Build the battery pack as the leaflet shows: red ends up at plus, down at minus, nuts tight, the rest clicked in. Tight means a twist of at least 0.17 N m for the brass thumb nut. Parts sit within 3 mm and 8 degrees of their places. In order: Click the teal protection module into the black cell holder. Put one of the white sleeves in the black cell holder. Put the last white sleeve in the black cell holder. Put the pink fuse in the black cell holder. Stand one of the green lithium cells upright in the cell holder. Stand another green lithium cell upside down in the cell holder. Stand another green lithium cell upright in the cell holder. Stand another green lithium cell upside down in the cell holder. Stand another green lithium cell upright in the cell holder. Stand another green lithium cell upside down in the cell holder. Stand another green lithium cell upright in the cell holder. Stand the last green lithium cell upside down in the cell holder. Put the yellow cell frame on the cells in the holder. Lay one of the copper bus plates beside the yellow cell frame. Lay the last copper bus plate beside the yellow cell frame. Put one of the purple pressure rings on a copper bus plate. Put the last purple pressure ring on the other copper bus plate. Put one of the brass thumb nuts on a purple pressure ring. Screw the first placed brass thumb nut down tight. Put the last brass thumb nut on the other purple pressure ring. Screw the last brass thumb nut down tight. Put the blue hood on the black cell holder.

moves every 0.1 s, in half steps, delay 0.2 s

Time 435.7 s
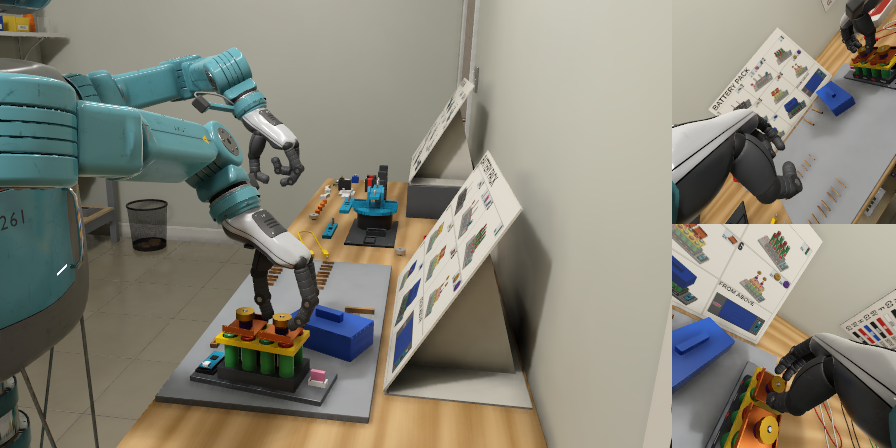C515 R484581428500600499591500458028t515525624i524568625m506569625e434517372 L473559514500600500408499539012t518472607i518434608m506456574e416517588

R500500500502424500500t500505500i500495500m500495500
R502498498502464500500t500499500i500495500m500495500
Ri500494500m500499500
R502502498502500500500t499507498i500498499m500498499
R500502498500514500500t500517496i499496498m500496498
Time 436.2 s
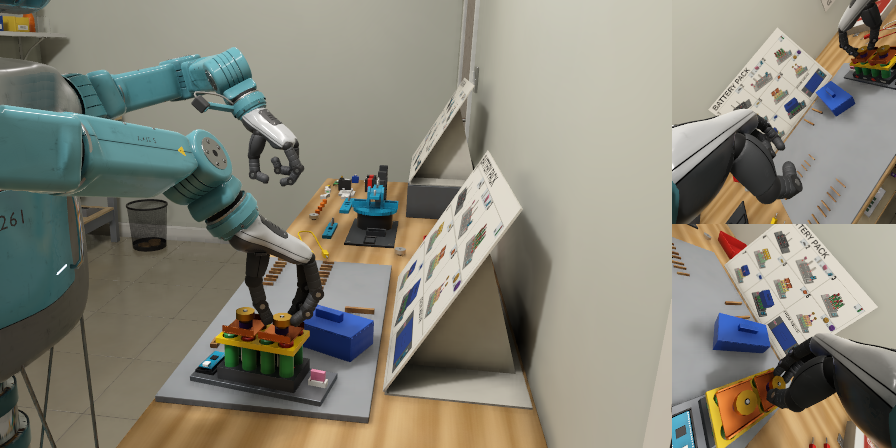C515 R484581428500600499596501527019t516529625i524563626m506563626e426517359 L473559514500600500408500539012t518472607i518434608m506456574e416517588

R498502500500536500500t501523493i498493497m500492496
R500500500500552500500t500522493i498491497m500491496
R502500500500558500500t501521493i498490497m499489496
R502500498500558500500t503521493m499488495
R502500496498558500500t505521493e523494544
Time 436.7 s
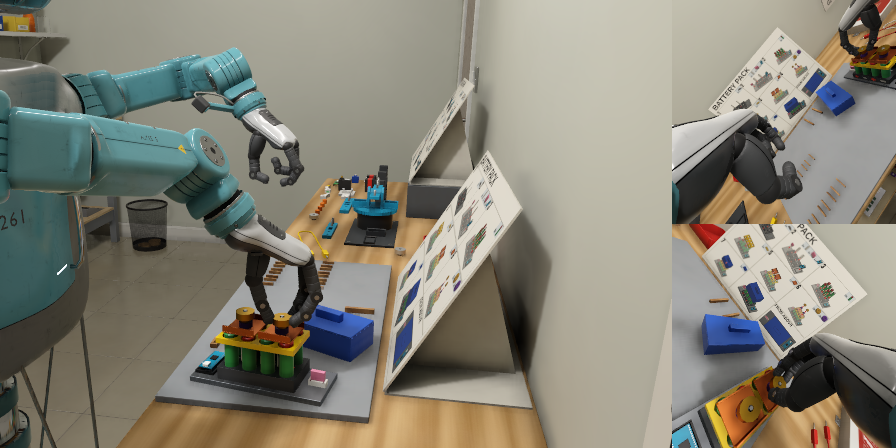C515 R484581428499600500600501506015t514532624i524561625m507563625e428517361 L473559514500600500408499539012t518472607i518434608m506456574e416517588

R500500496498558500500t507521493
R500500496498558500500
R500500496498544500500t510521493
R500500496498522500500
hold
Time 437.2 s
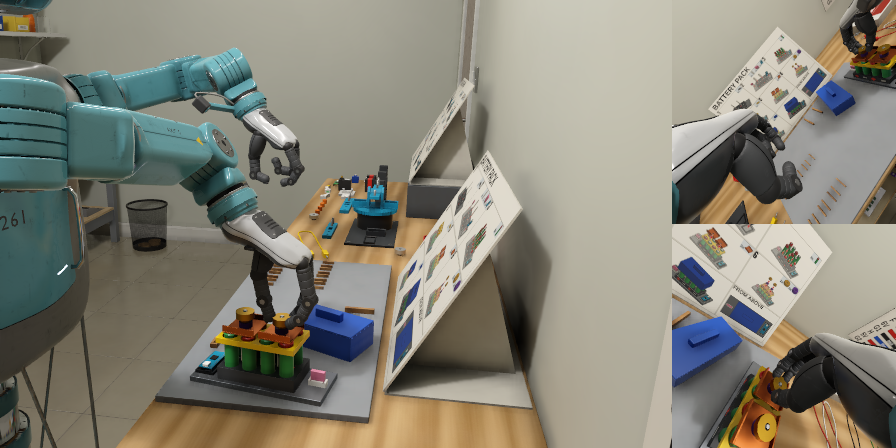C515 R484581428500600500592500461014t511532624i524559625m506563625e434517373 L473559514500600500408499539012t518472607i518434608m506456574e416517588

R500500496500502500500t512521493
hold
hold
hold
R500500496500524500500
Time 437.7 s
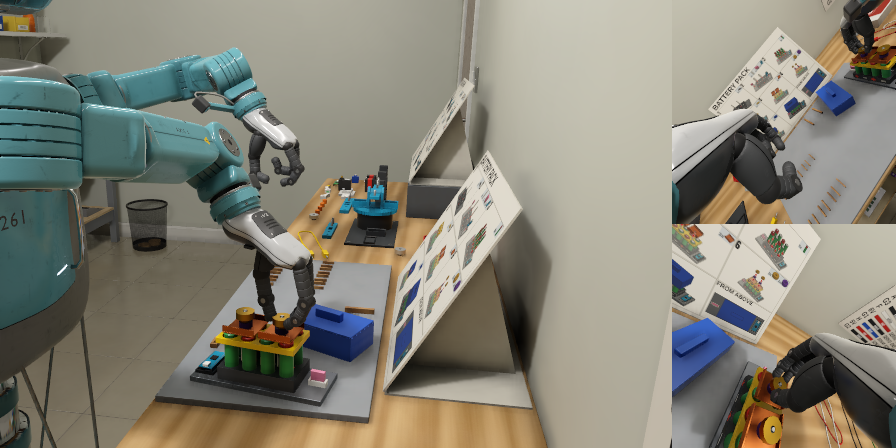C515 R484581428500600500585500448014t511532624i524559625m507563625e435518375 L473559514500600500408499539012t518472607i518434608m506456574e416517588

R500500496500546500500e513502538
R500500498500558502500t511522492m499488495
R498500496498558502500
R498500496498558500500
R498500496500556500500t509517495i498494498m500490496e509502542
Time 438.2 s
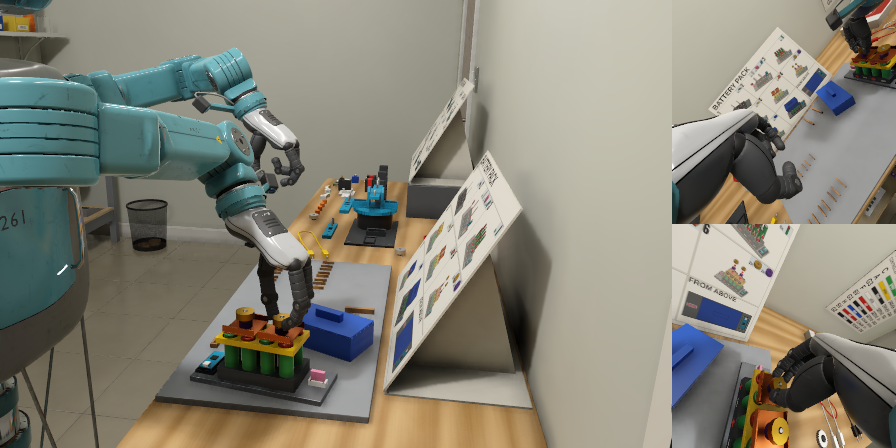C515 R485581428500600500569500428015t513531624i524559625m506563625e437518381 L473559514500600500408499539012t518472607i518434608m506456574e416517588

R498502498500540500500t503506499i499498500m500496499
R498500498500516500500t500499500i500501500m500500499
R496500498500468502500t497497500i500503500m500501500
R494500496500426502500t498497500i500503500e485478442
R496498496500404502500t498498500i500503500m500502500
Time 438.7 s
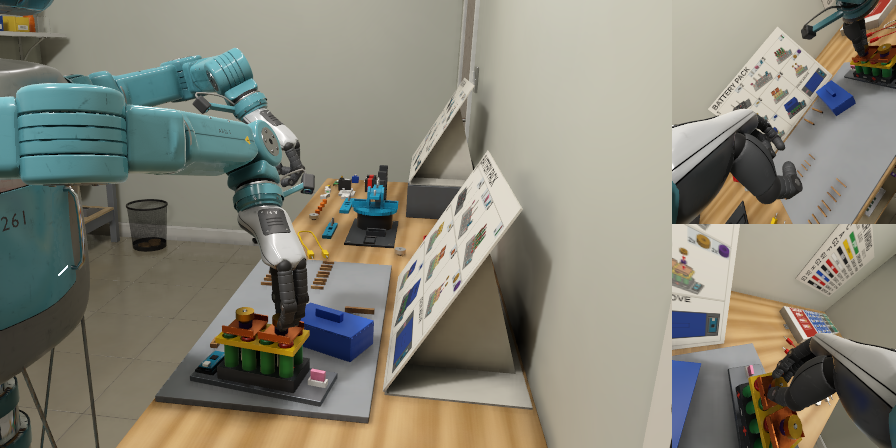C515 R485581428501600500538499408015t516531625i524559625m506565626e439520390 L474559514499600500408499539012t518472607i518434608m506456574e417517588

R498498498500398502500t498496500i500507500m500504500
R500500500500396502500t500496500i499507500m500503500e465488414
R498500502502396502500t501502500i499497501m500496500
R498502502502396502500i499496500e459496423
R498500500502404500500t501503500i500494500m500494500
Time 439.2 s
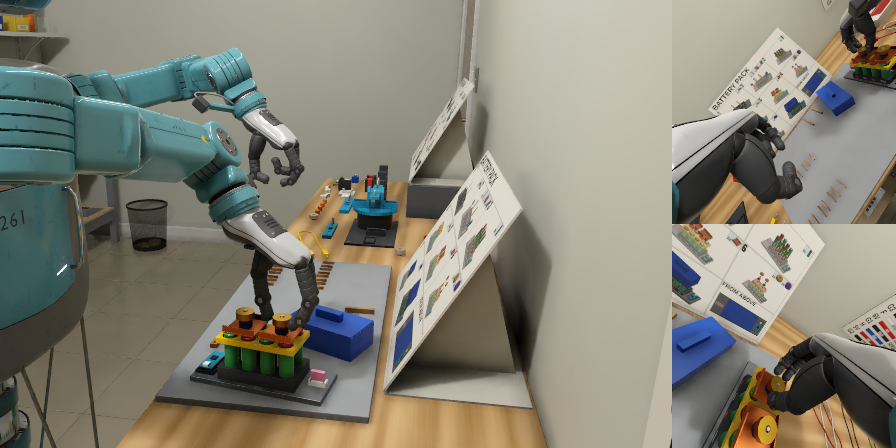C515 R485581427500600499592500461027t514525625i524567625m506568626e434516372 L473559514499600500408499539012t518472607i518434608m506456574e416517588

R500500500502438498500m500494500
R500500502502474498500t500502500i500499500m500499500
Rt501510498i499496499m500497498
R498500502500502500500t501517495i499493497m500494496
R498500500500522500500t502520494i499491497m499492496
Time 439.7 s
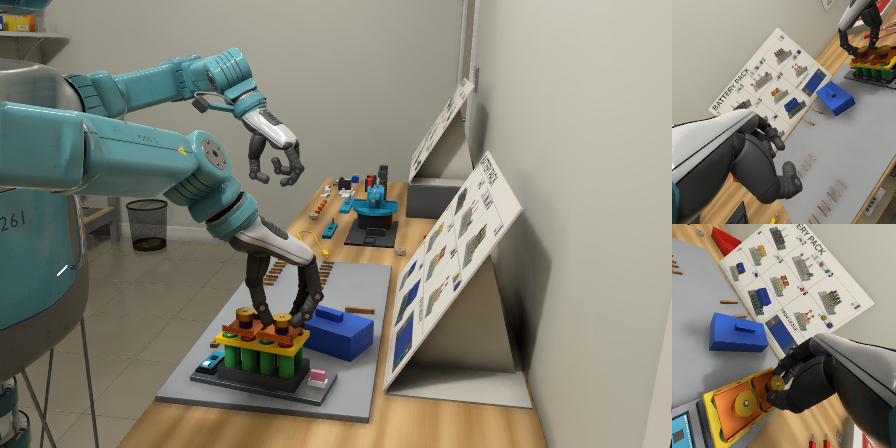C515 R485581427500600499597500523019t515527625i524563626m506562626e426516359 L473559514500600500408499539012t518472607i518434608m506456574e416517588

R500500502500544500500t501518494m499491496
R500498502500554500500t501514496i498492498m500492497
R502498500500556500500t503515496m500491497e523494542
R502498500500558500500t505516495i498492497
R500498498500558500500t508519494i498492497m499489496
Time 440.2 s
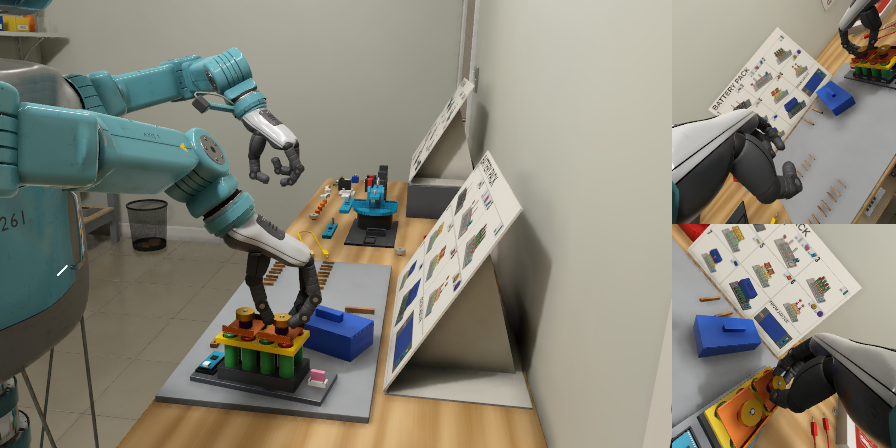C515 R484581428500600499600500503015t513531624i524561625m506562625e429516363 L473559514500600500408499539012t518472607i518434608m506456574e416517588

R500500498498558500500t510521493i498491497m499488495
R500500498498558500500e521500550
R500498502500558500500m500490496
R500498502500558500500t512520494
R500498504500558500500i497489496m500493496
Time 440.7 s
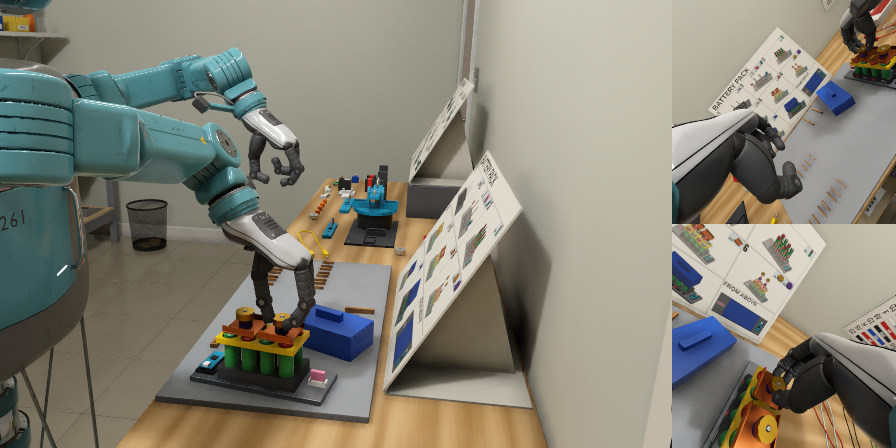C515 R484581427499600499586500449013t509532624i524560625m506560625e435516375 L473559514500600501408499539012t518472607i518434608m506456574e417517588

R502498504500558500500t515519493
R502498504500558500500e513506552
R502500504500554498500t512514496i498491497m500497499
R506500504498538498500t503504499i500497499m500502501
R506500502500520500500t499498501i501501500m500505502e502496518
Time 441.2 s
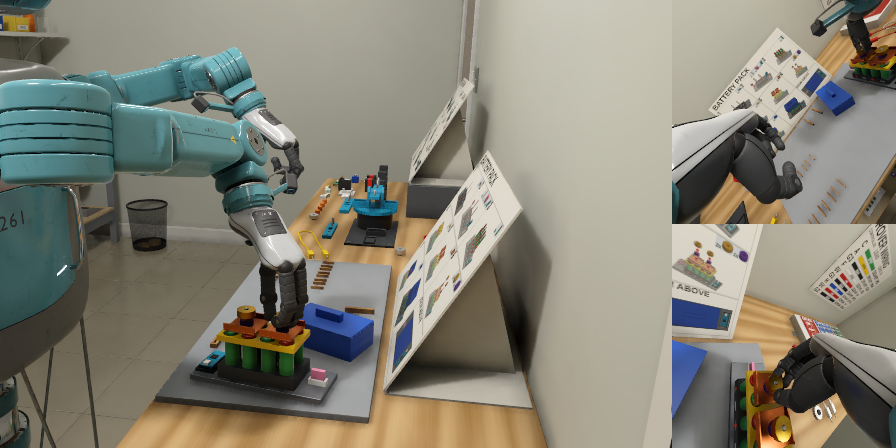C515 R484581427499600500549500413008t508535623i524561625m506555622e439519386 L473559514500600501408499539012t518472607i518434608m506456574e417517588

Rt501497501i500502500m500505502
Rt502496501i500502500m500505501
Rt502496501i500502500m500504501
Rt502494500i500505500m501508501
Rt505494501i499505500m501509501
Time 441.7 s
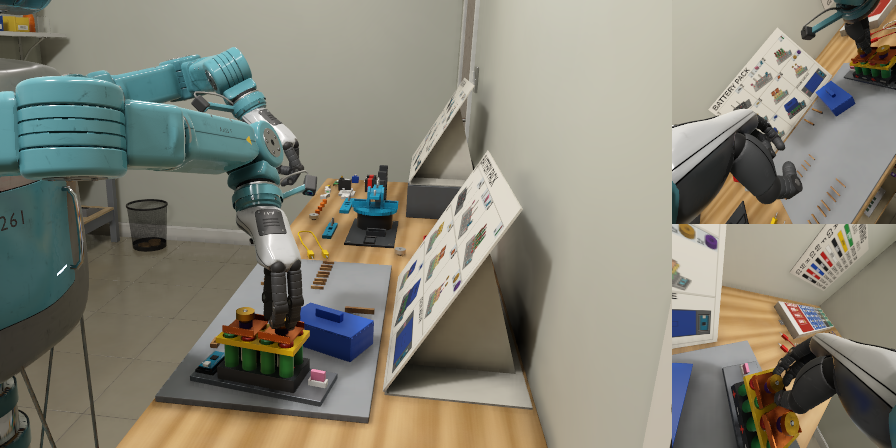C515 R484581427499600499532500405014t506532623i525564626m506559624e440519391 L473559514500600500408499539012t518472607i518434608m506456574e416517588

R502500502t506496501i499503500m501508501
Rt506498501m500503501
hold
Rm500499500
R500492502500496500500t501500500
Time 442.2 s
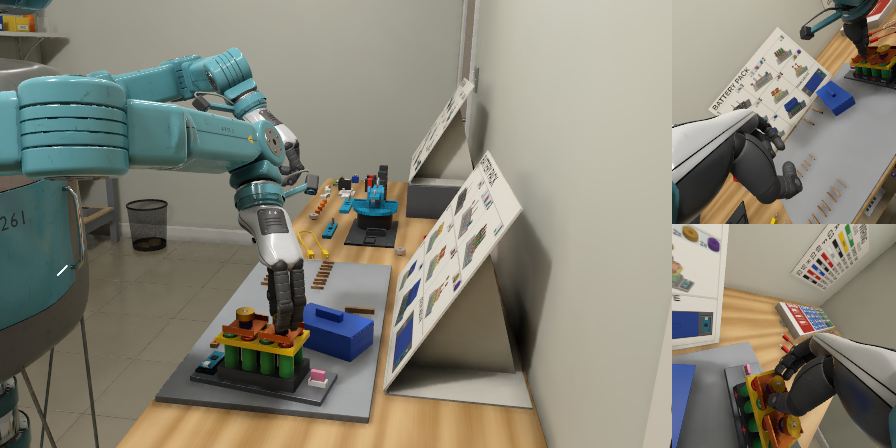C515 R484581428500600499533500406028t512525624i524568626m507569625e440519391 L473559514500600500408499539012t518472607i518434608m506456574e416517588

R502476504500492500500
R504470506500484500500t501502500i500499500
R506480510500472500500t501506499i500497499m500498499
R510492514500464500500t501503500i500497500m500498500
R510498516500462500500t500502500i500499500m500499500
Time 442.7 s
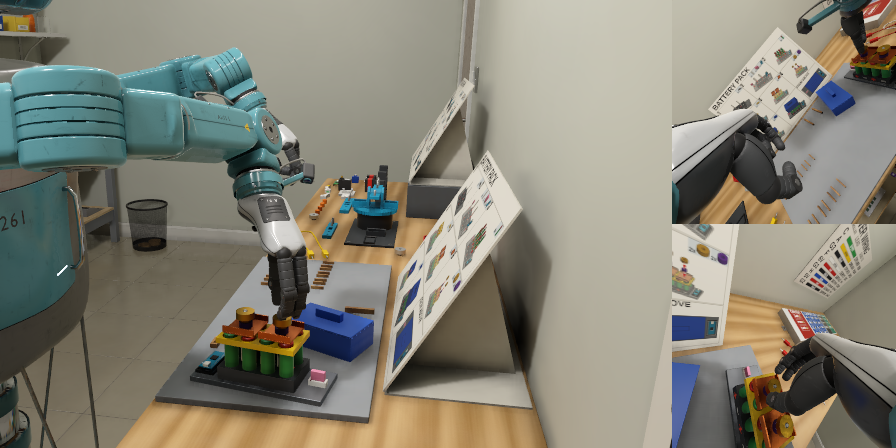C515 R485577429500600499539500408028t515525625i524568625m507569625e439516390 L473559514500600500408499539012t518472607i518434608m506456574e416517588

R510500516500462500500t500505499i500498500m500498500
R510500516500462500500t500501500i500499500m499500500e496490488
R510500516500462500500t500499500m500499500e496490488
R510500514502462500500e496494484
R510502514502462500500e496500482
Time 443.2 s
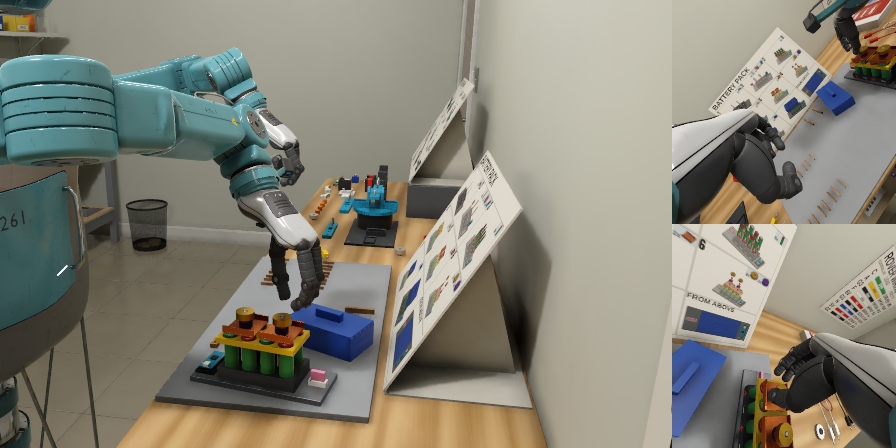C515 R487576433500600499569499428019t515531624i524565625m506566625e438514388 L473559514500600500408499539012t518472607i518434608m506456574e416517588

R510502514500462500500t500499500e496500484
R508504516500462500500e496498486
R508504516502462500500
R510504516502462500500
R510504514500464500500
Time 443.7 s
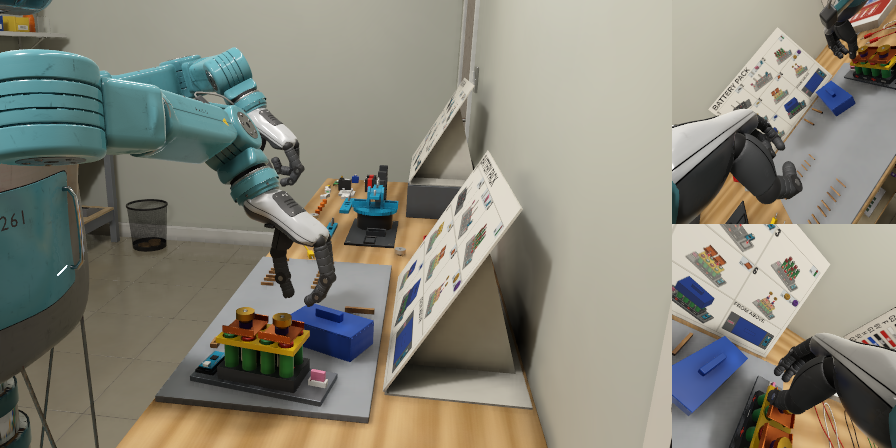C515 R490577437500600499588500453021t515529624i524565625m507566625e437513383 L473559514500600500408499539012t518472607i518434608m506456574e416517588

R510504516500462500500
R510504516502462500500
R510504514502462500500
R510504514502462498500
R510504516500462498500e496502488
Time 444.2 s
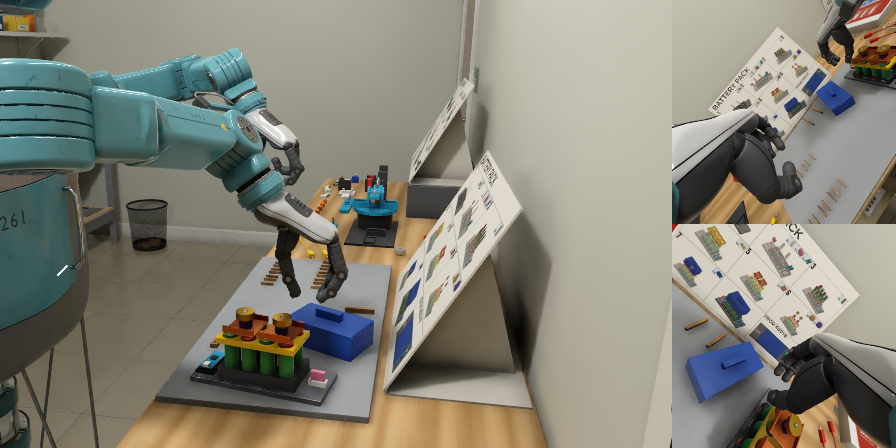C515 R492578441500600500599500489022t515529624i524565625m507566625e436515379 L473559514500600500408499539012t518472607i518434608m506456574e416517588

R510504516500464500500
R510504516500464500500
R510504514502462500500
R510504514502462500500
R510504516500462500500
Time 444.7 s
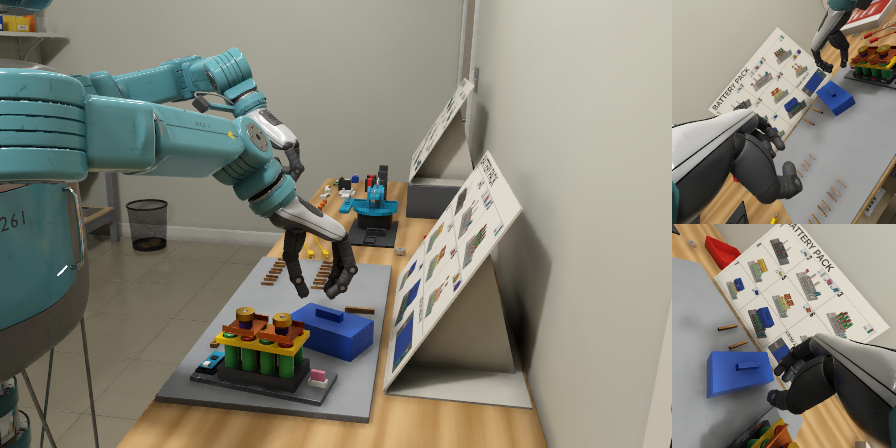C515 R495579445500600499597500523022t515529624i524565625m507566625e436516377 L473559514500600500408499539012t518472607i518434608m506456574e416517588

R510506516500462500500
R510506516500462500500
R510506514500462500500e504510508
R510506516500462500500
R510506516500462500500
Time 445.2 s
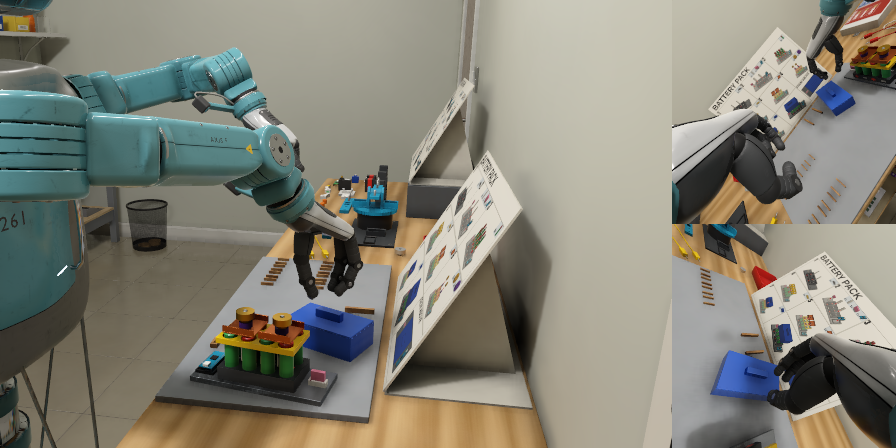C515 R498580449500600500584500555022t515529624i524565625m507566625e436520376 L473559514500600500408499539012t518472607i518434608m506456574e416517588

R510506516500462500500
R510506514500462500500
R508506516500462500500
R506504512500470500500
R504502506500484500500
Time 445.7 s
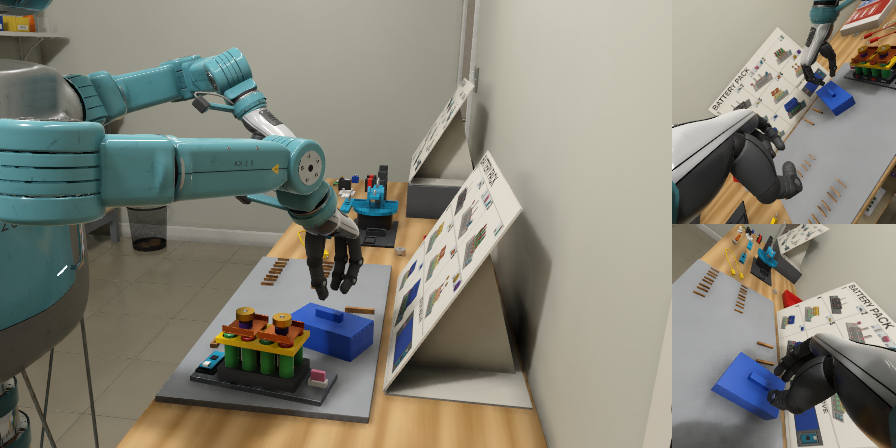C515 R500582453500600500560500580022t515529624i524565625m507566625e438526381 L473559514500600500408499539012t518472607i518434608m506456574e416517588

R502500500
hold
hold
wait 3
R494522510500502500500
R490542518
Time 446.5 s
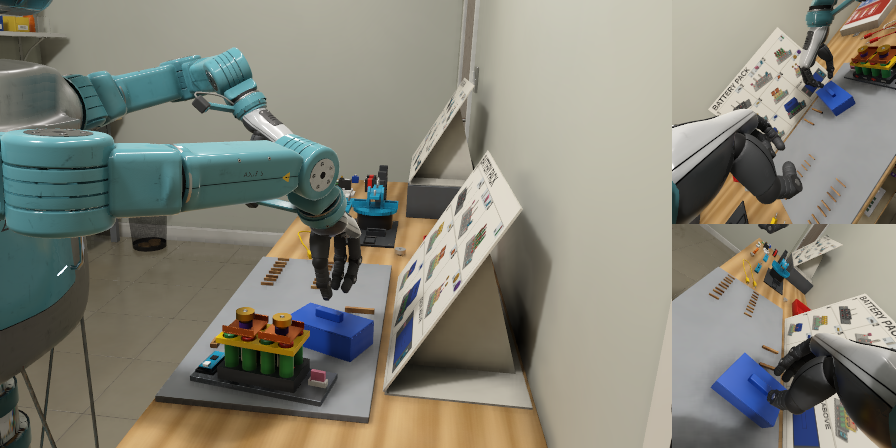C515 R501582455500600500552500586022t515529624i524565625m507566625e439529384 L473559514500600500408499539012t518472607i518434608m506456574e416517588

R492546516500502500500e502514510
R498534508
R500524502
R500520500
R500510500
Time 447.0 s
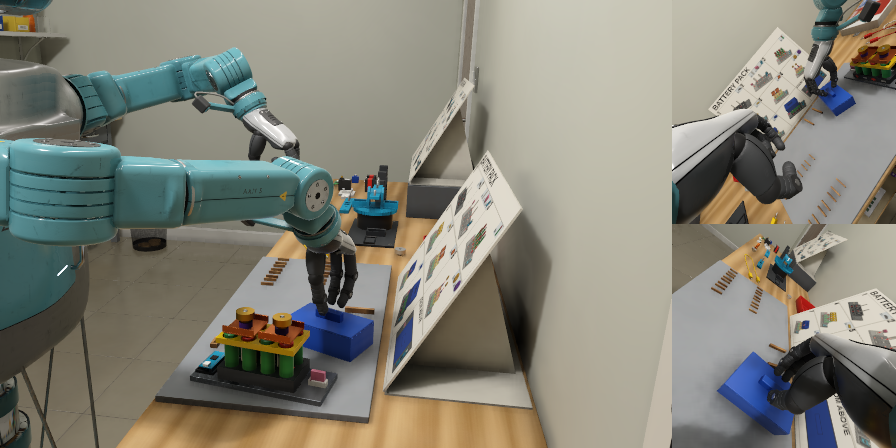C515 R499590457500600500553500585022t515529624i524565625m507566625e439532385 L473559514500600500408499539012t518472607i518434608m506456574e416517588

R500504500
hold
Rt500502500i500497500m500498500
Rt500504500i500495500m500496500
Ri500495500m500496500
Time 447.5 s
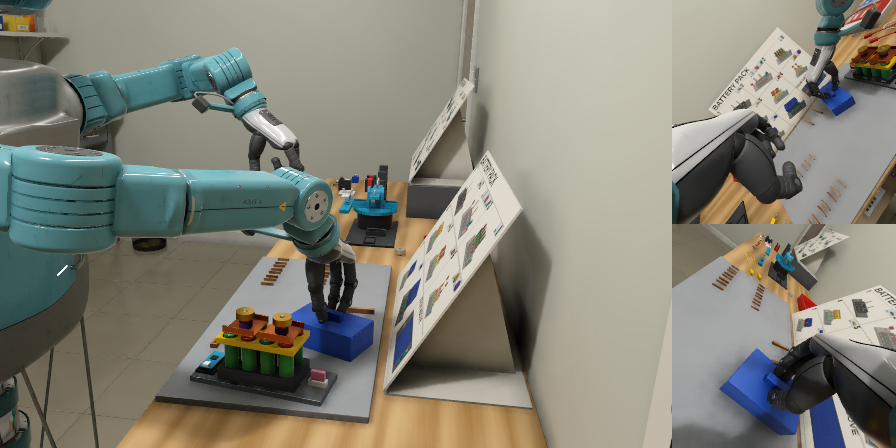C515 R499593457500600500553500585021t515529624i524565625m507566625e439533386 L473559514500600500408499539012t518472607i518434608m506456574e416517588

Rt500504500i500495500m500495500
Rt500504500i500495500m500496500
Ri500495500m500495500
Rt500499500i500500499m500495500
Rt500501500i500498499m499500500
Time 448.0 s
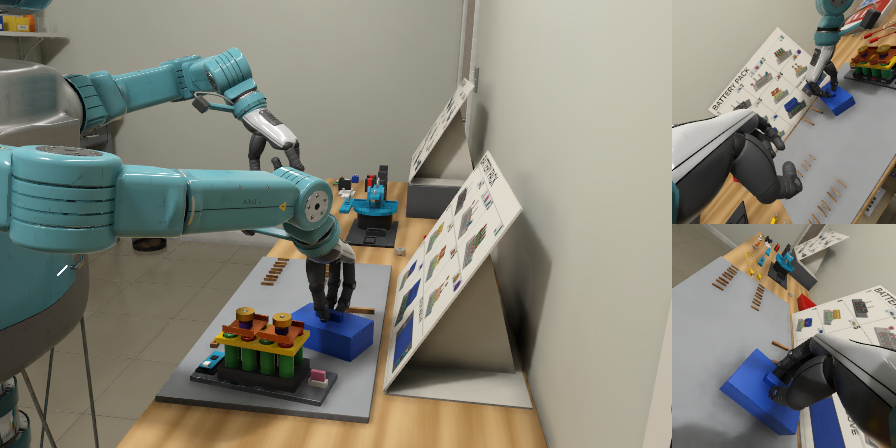C515 R499593457500600500553500585011t515533624i524559626m507560625e439533386 L473559514500600500408499539012t518472607i518434608m506456574e416517588

Rt501507498i499496499m500499499
Rt501514496i499493499m500497498
R500498500t502517494i498491497m500494497
R500490500
R500476500i498491497m499493497
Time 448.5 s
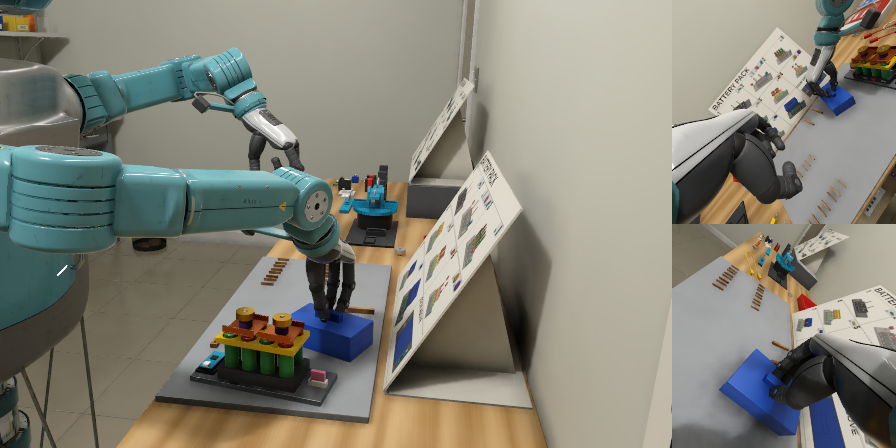C515 R499592457500600500553500585008t515534624i524557626m507558625e439533386 L473559514500600500408499539012t518472607i518434608m506456574e416517588

R498452498
R494432492500498500500
R482422476500494500500
R467422458500488500500e483456444
R455432441500484500500
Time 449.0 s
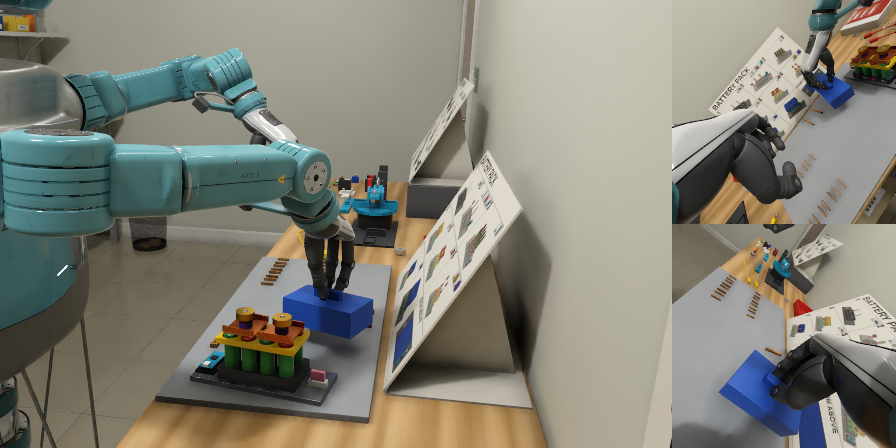C515 R498582456500600500552500585007t515535624i524557626m506558625e438529384 L473559514500600500408499539012t518472607i518434608m506456574e416517588

R447442431500482500500
R443454425500480502500
R443464423500478502500
R447482429500480502500
R453500441498484502500e463502447
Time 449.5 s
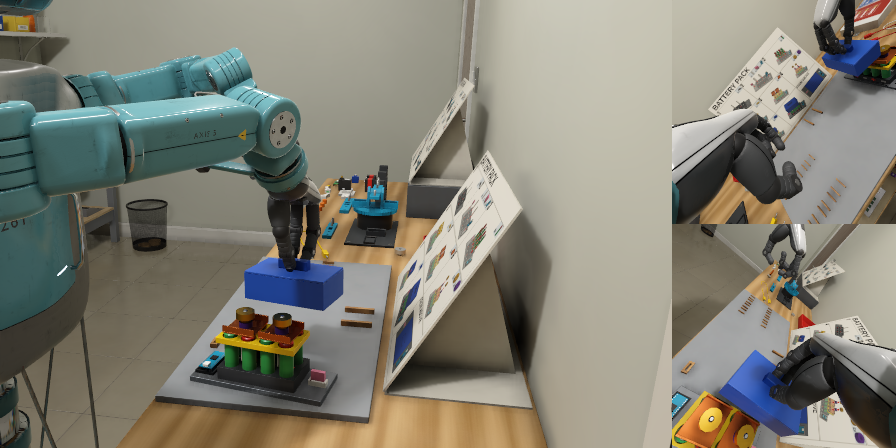C515 R486566440501600500539499592007t515535624i524557626m506558625e431521366 L473559514500600500408499539012t518472607i518434608m506456574e416517588

R470506464498490502500
hold
hold
hold
hold
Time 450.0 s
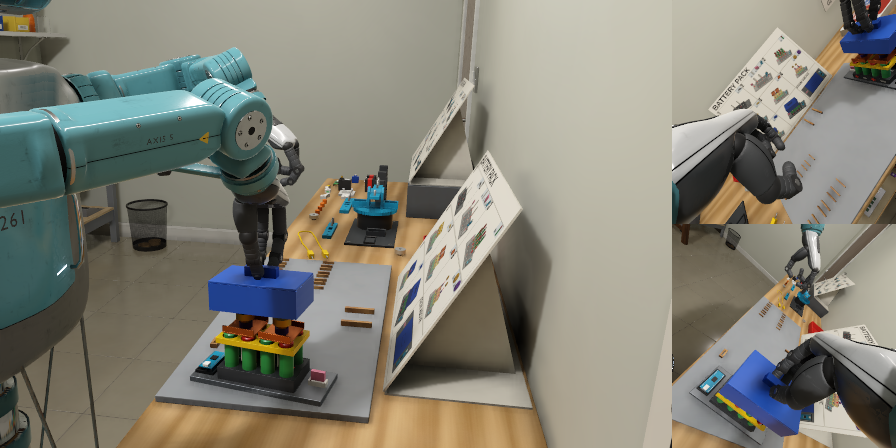C515 R478565430501600500530500596007t515535624i524557626m506558625e424522354 L473559514500600500408499539012t518472607i518434608m506456574e416517588

hold
hold
R500520500504502502500
R500538498508502502500
R502546498510504502500
R502538498508504502500
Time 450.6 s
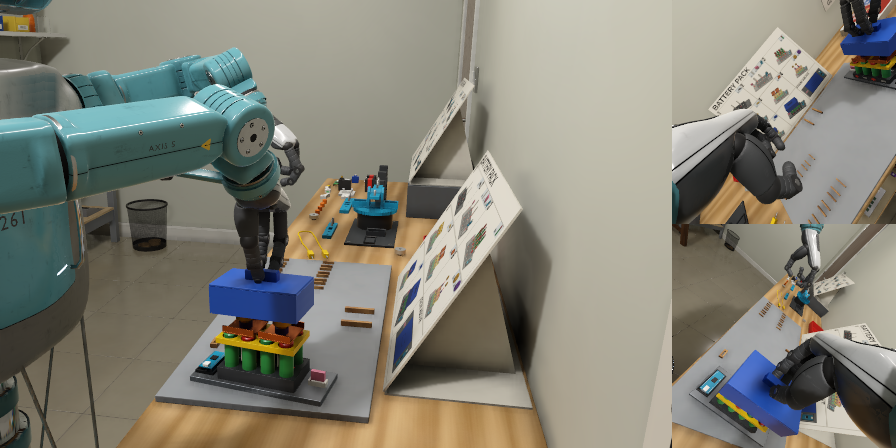C515 R478568430499600501530499595007t515535624i524557626m506558625e424522355 L473559514500600500408499539012t518472607i518434608m506456574e416517588

R500528498
R500520500
R500518500
R500516500
R500510500t501515495i498490496
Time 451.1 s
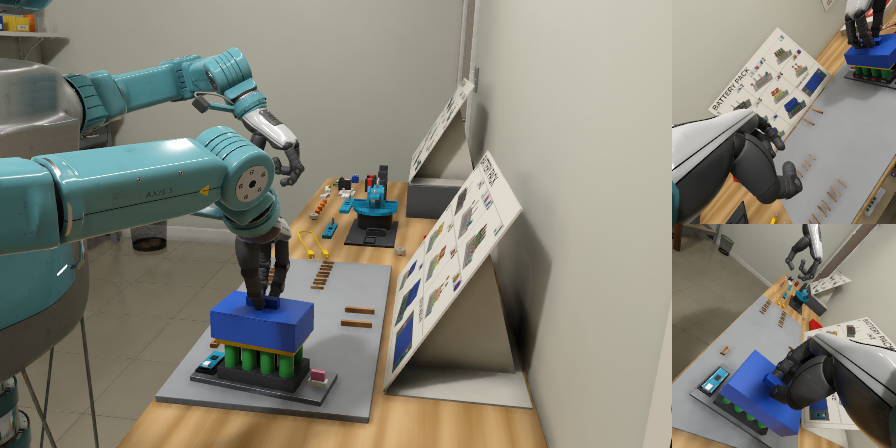C515 R478576430498600506532495595007t515535624i524557626m506558625e423529353 L473559514500600500408499539012t518472607i518434608m506456574e416517588

hold
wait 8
R500514500
R500522500
R498530500e500508500
R498536500e500510500
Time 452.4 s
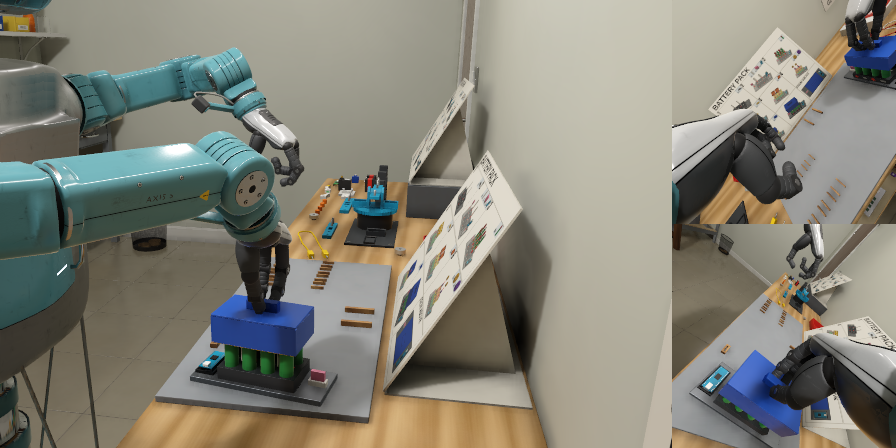C515 R478577430499600506532495594006t515535624i525556626m506557625e423530353 L473559514500600500408499539012t518472607i518434608m506456574e416517588

R498536498e500512500
hold
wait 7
R500528500
R500522500
R498514498
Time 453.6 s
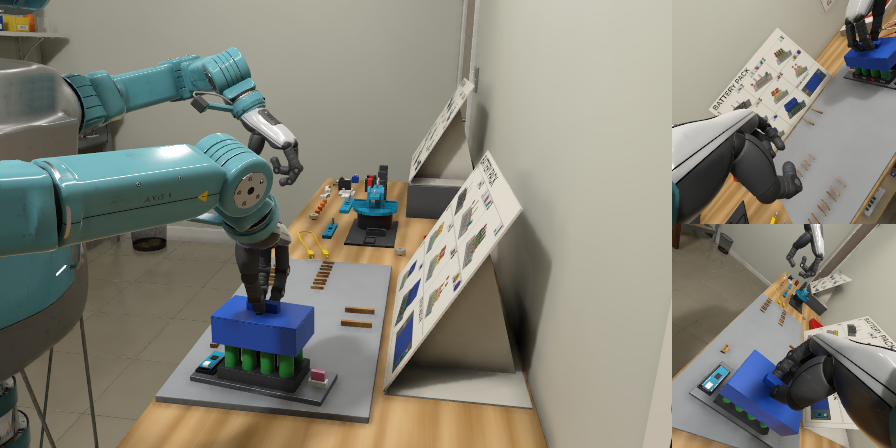C515 R478577430499600506533495594006t515535624i525556626m506557625e423529353 L473559514500600500408500539012t518472607i518434608m506456574e416517588

R498508498
R500500498
R500494498
hold
hold
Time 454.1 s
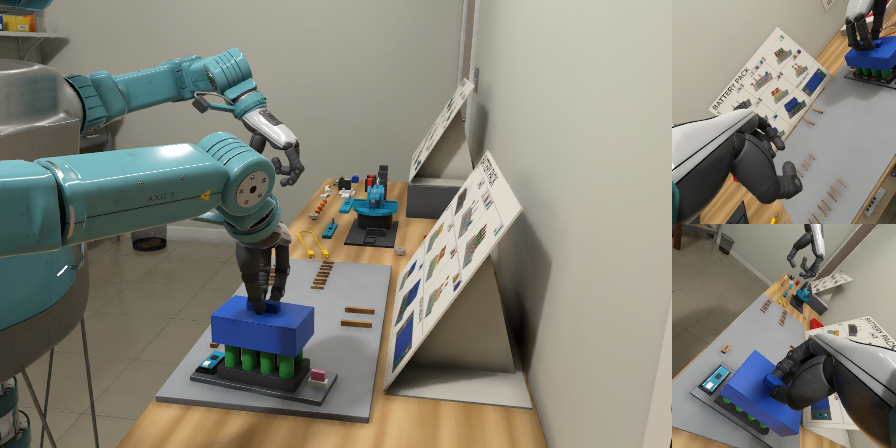C515 R478577430498600505532495595006t515535624i525556626m506558625e423529353 L473559514500600500408499539012t518472607i518434608m506456574e416517588

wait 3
R498498498
R498500498t502511497i498493498m500495498
Rt501504499i499498499m500498499
R500498498t500499500i500501500m500501500
Rt500499500m500501500
R500496500t500498500i500501500m500501500
Rt500497500i500502500m500502500
R500496500t500498500
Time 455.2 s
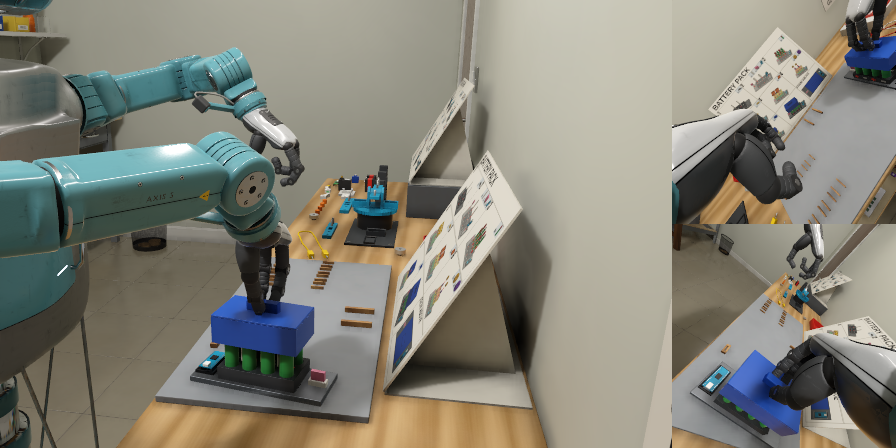C515 R478577430498600506532495595010t515534624i525559626m506559626e423529353 L473559514500600500408499539012t518472607i518434608m506456574e416517588

R496480494500504500500t500493500i500509499m500507499
R492462488500508500500t500488500i500513499m500512500
R484460472500520500500t500483500i499517499m500516500
R479470456498532500500t501482500i499517500m500517500
R475478446498538502500t501488500m500512500e449470453
